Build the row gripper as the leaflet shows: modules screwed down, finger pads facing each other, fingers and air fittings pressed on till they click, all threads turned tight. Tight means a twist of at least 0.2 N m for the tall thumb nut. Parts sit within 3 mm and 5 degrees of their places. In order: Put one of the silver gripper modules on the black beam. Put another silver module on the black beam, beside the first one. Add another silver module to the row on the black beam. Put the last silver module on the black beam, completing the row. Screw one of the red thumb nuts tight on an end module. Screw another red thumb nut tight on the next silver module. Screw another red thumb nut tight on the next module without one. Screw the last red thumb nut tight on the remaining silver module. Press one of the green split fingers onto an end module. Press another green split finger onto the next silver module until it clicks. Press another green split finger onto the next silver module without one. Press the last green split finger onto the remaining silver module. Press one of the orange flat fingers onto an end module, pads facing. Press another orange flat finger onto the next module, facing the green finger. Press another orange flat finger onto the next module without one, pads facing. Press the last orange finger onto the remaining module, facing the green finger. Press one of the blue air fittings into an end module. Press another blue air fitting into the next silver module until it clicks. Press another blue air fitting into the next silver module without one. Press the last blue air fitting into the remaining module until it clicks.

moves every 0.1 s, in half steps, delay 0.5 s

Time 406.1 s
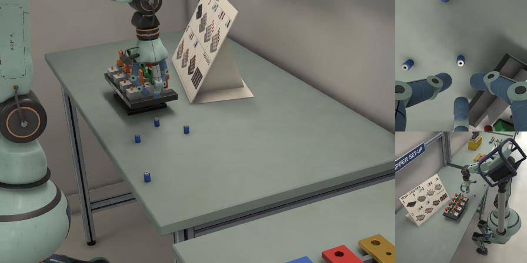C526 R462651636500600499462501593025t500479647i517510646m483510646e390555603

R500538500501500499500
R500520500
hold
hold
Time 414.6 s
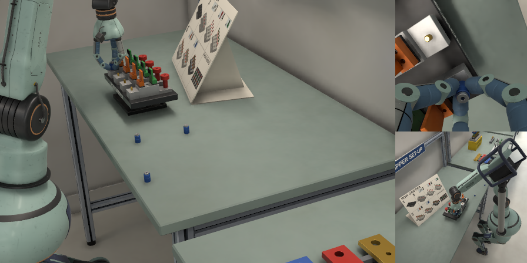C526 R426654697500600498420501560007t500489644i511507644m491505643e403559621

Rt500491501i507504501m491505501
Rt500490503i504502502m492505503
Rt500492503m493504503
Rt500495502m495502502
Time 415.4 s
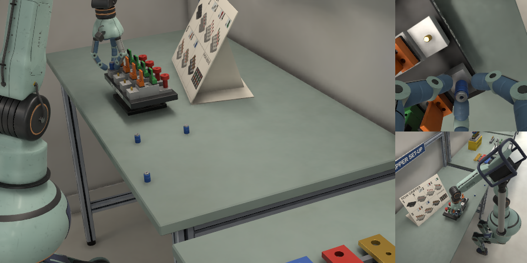C526 R425653697500600498420501560026t500480645i520511646m483511645e403559621

R500490500t500493503i509505504m491505504
R500482500i510506504m489506504
R500486500i510506503
Ri503502501m497502501
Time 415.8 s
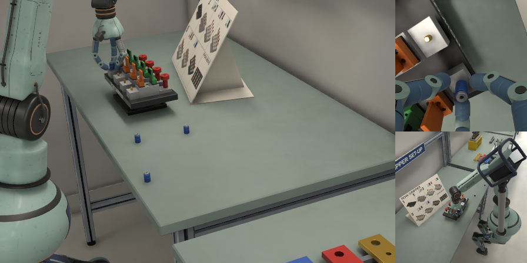C526 R426653697500600498420501560016t500482644i513507644m487508644e403559621

hold
R500500500t500503500i497498500m503499500
Rt500505500i495497500m505497500
Rt500505500i494497500m505497500
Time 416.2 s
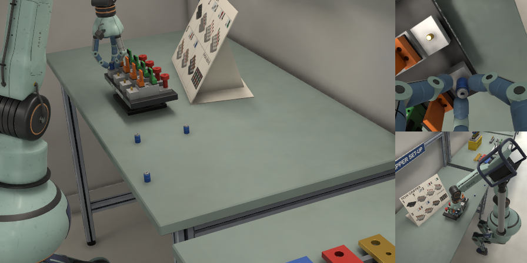C526 R426651697500600498420501560028t500478646i519511647m481511646e403559620

Rt500505500i494497500m505497500
Rt500505500i494497500m505497500
Rt500505500i494497500m505497500
Rt500505500i494496499m505497499
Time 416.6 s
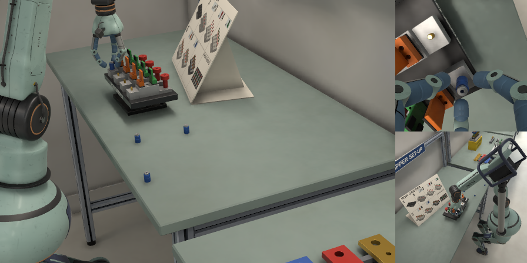C526 R426650697500600498420501560028t500480647i520511647m481511647e403559620

Rt500505500i494496499m505497499
R500504500t500503499i496497498
R500510500t500512493i483490489m516491490
R500514500t500521486i472484478m526485480
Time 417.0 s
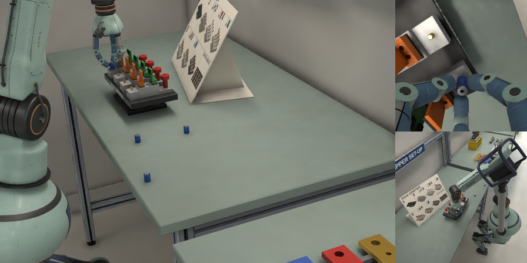C526 R426650697500600498420501560014t500486647i513508647m487508647e403559620

R500518500t500526482i467481472m531482473
R500518500t500525484i468482473m530484476
R500520500t500523485
R500522500i469480473
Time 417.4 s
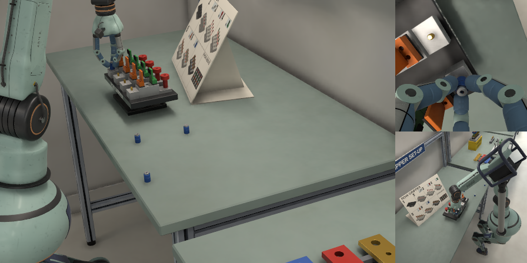C526 R426651697500600498420501560010t500488647i511507647m489506647e403559620

R501524501t500523485m530485477
R500524500
R500524500
R500526500
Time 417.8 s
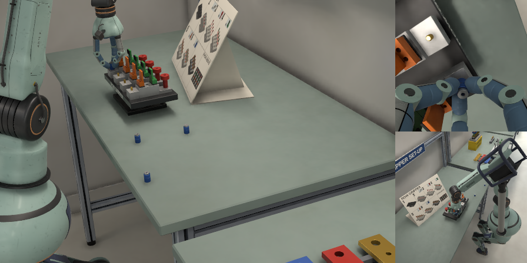C526 R426652697500600499420501560007t500490645i510508647m490504645e403559621

hold
R500528500
hold
hold
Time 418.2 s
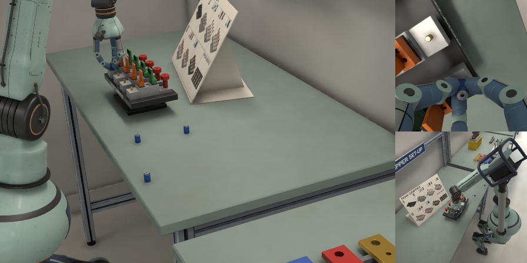C526 R426653697500600499420501560007t500490645i510508646m489503645e403559621

hold
hold
R501528501
hold
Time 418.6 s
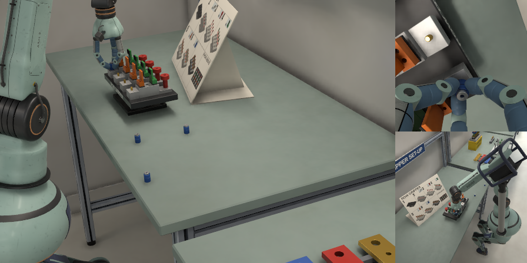C526 R426653697500600499420501560007t500490645i509508645m489503645e403559621

hold
R501498501t500522486i472481477m529487479
R501494501t500516491i479486486m521491487
Rt500506497i492495496m508496496
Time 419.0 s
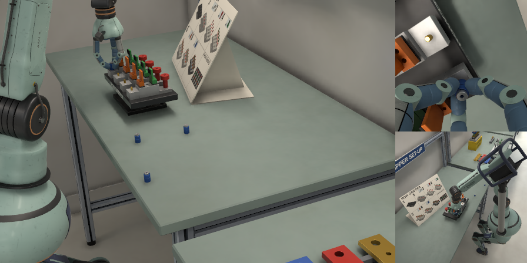C526 R426653697500600499420501560007t500490645i509508645m489502645e403559621

R500500500t500499500i500500499m499500500
Rt500497499i502501499m498501499
Rt500496499i504502499m497502499
Rt500493500i506502500m494505500
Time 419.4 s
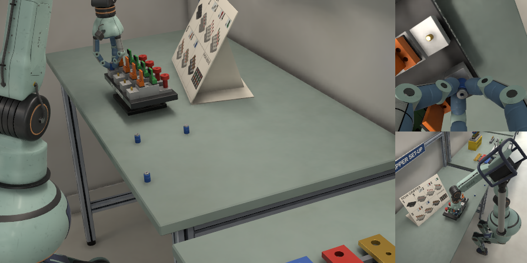C526 R426652697500600498420501560007t500489645i510508646m489503645e403559621

Rt500493501i507502501m493506501
Ri505501501m493507502
Rt500498501i502500501
R500506500m496504502
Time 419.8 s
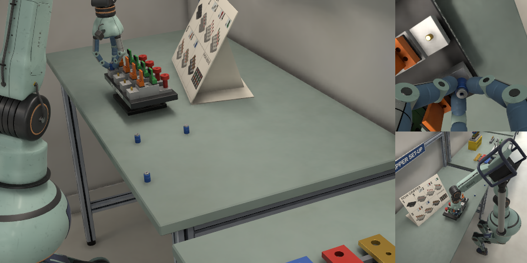C526 R426652697500600498420501560013t500486645i512509645m487504645e403559621

R499512501501500501500t500504500i496498500m501500501
Rt500505500i496497500m503497500
R500506500i496497500
Rt500504501i496497500m504496500
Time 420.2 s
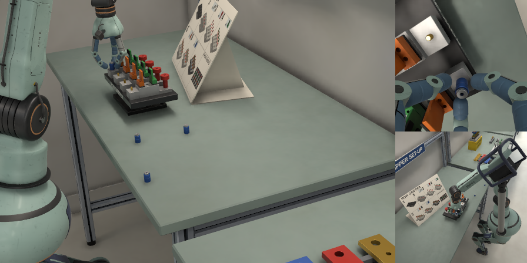C526 R426652697500600498420501560026t500479646i518511646m482511646e403559621

Rt500504500i495497500
Rt500505500m503497500
Rt500501500i495497500m504497500
Ri500500499m504497500
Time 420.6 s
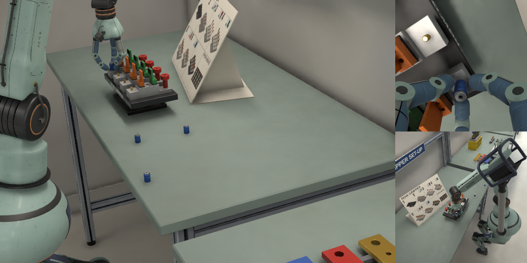C526 R425653698500600499420500560020t500484646i515508647m483511646e403559621

Ri500500499m504497500
Rt500505498i494496497m503498498
Rt500511495i486492493m510494494
Rt500516492i479488488m516491489
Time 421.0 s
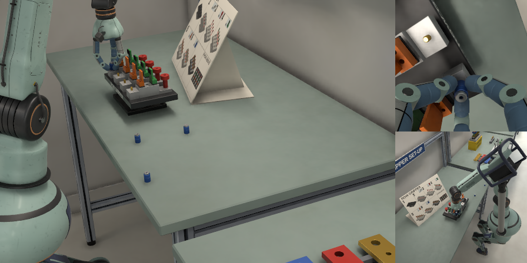C526 R425653697500600499420500560013t500487647i512507648m487508647e403559621

Rt500516491i479488486m517490488
Rm517490489
Ri480488487
Rt500515492
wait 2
R501500501
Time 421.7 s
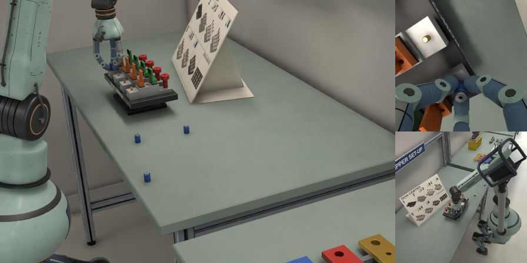C526 R425653697499600499420500560009t500488646i511506647m489507646e403559621

R501498501
R500496500
hold
R500494500
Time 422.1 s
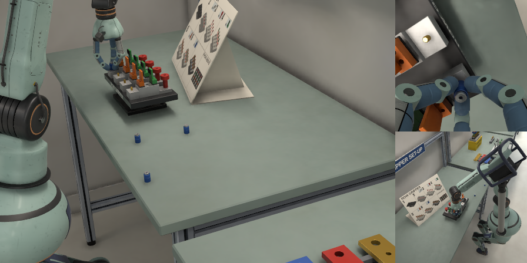C526 R425653697499600499420500560009t500488646i511507647m490507646e403559621

hold
Ri482487487m515488489
hold
R500496500t500512494i486490491m512491493
Rt500504498i495497497m504497498
R500498500t500499500i501501500m500501500
Rt500497500i503502500m498502500
Rt500495500i504503500m496503500
R500500500t500493499i507504499m493504499
Rm495502500
Rt500497500i504502500
Rt500498501
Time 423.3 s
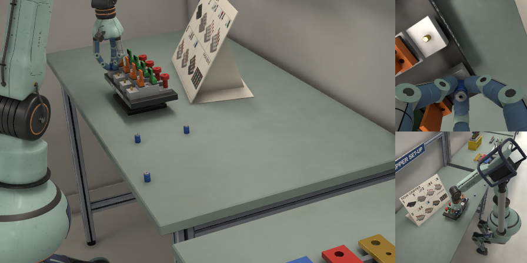C526 R425653697499600499420500560012t500486647i512507647m488508646e403559621

R501498499t500498501
R501482499
R503460497500504500500t500498501i500499500
R509436489500514500500
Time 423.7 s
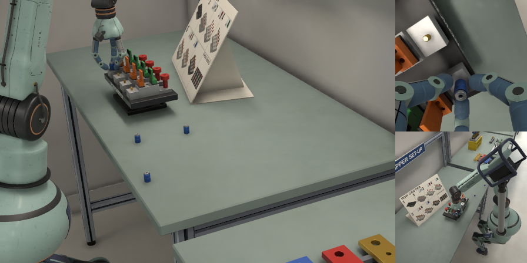C526 R425653697499600499420500560025t500480646i518511646m483511646e403559621

R518420478500526500500t500501500
R531430459499544499500
R542452444499560499500t500502499i498499499m500499500
R549474438499570499500t500501500i499500500
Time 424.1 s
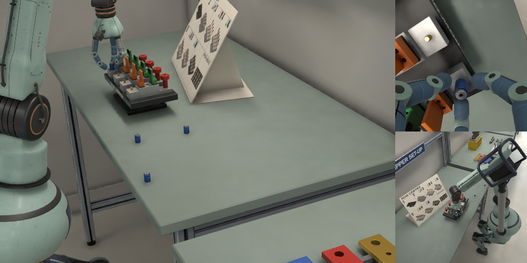C526 R426650697500600499420500560027t500479647i519511647m482511646e402559619

R552488435499572499500
R551496436499572499500
R548500436499572499500
R548502436499572499500
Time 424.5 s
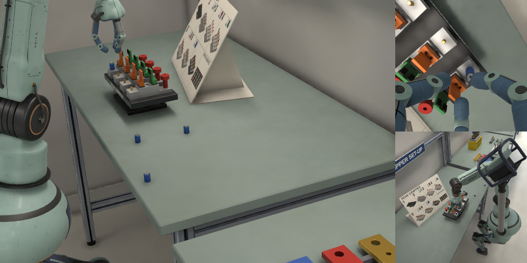C526 R431635691500600499438501578026t500479647i519510647m482511646e400557611

R549500435499572499500
R551500436499570499500
R552500435499572499500
R551500434499572499500
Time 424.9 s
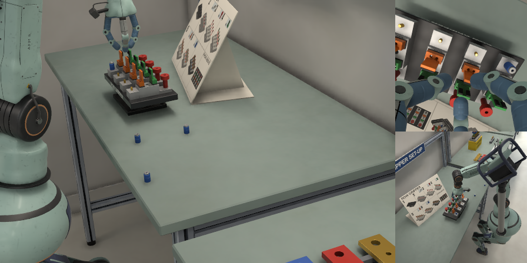C526 R442633677500600499488501599025t500480647i518510647m482510646e396556604

R549500435499572499500
R549500435499572499500
R551500434499572499500
R551500436499572499500
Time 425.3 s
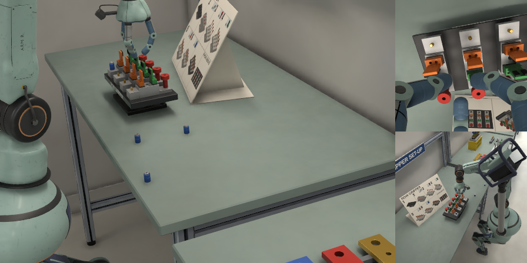C526 R452633663499600499541501591025t500480647i518510647m482510646e393555602

R551500436499572499500
R549504435499572499500
R549510435499570499500
R548524439499568499500
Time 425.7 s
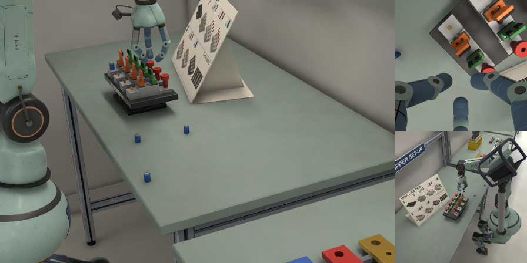C526 R463633648499600500583501556025t500480647i518510647m482510646e392555603

R545546442499564499500
R532574458499548499500
R520594474499528499500
R509602489499512499500
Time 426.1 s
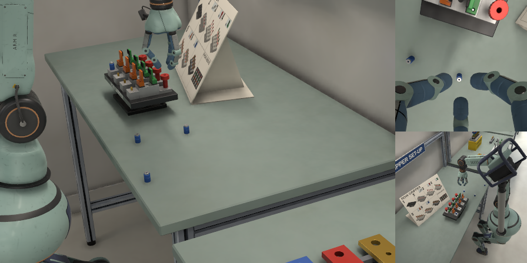C526 R474634634499600500600501505025t500480647i518510647m482510646e395555606

R503596497
R499576501
R497550500
R497524500500500500500
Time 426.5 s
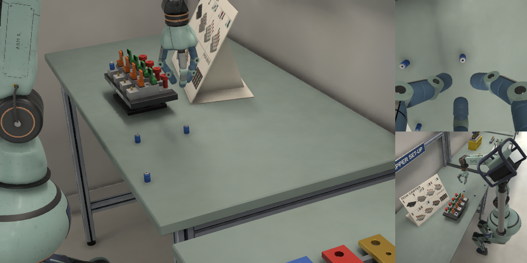C526 R482646624499600500593501464025t500480647i518510647m482510646e403557608

hold
R500500500
hold
R500502500
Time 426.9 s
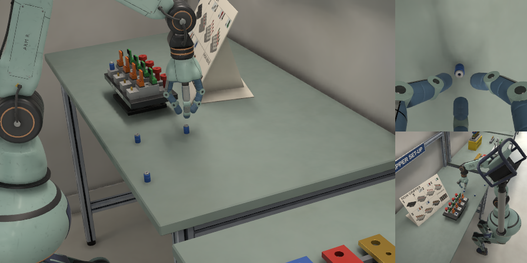C526 R483664623499600500592501461025t500480647i518510647m482510646e410559609

R499518499
R498534494t500506500i495497500m504498501
R499538496
R499532499m504498500
R500518500t500503498i496498498m504498498
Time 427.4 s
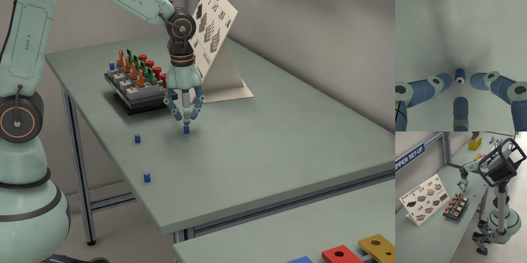C526 R483666623499600500592501461025t500480647i518510647m482510646e410559609

R500506500t500500499i499499500m502499500
hold
Rm501500500
Rt500505498i493496496m506497496
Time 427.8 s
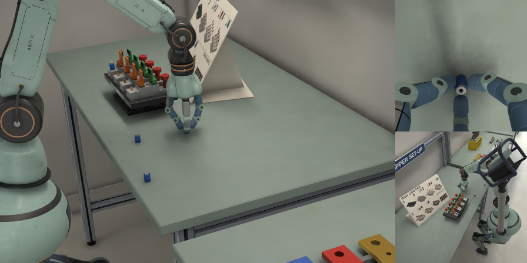C526 R483673622499600500592501461016t500485647i514508647m485508647e414561610

Rt500510495i487493492m512493492
Rt500512494i484491490m515492490
Ri486492491m514492492
hold
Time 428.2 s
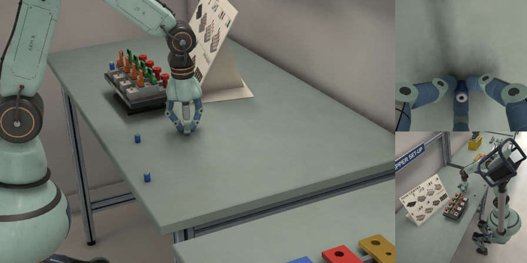C526 R483674622499600500592501461014t500485646i513507647m487507647e414561610

Rm513493493
hold
hold
R500480500
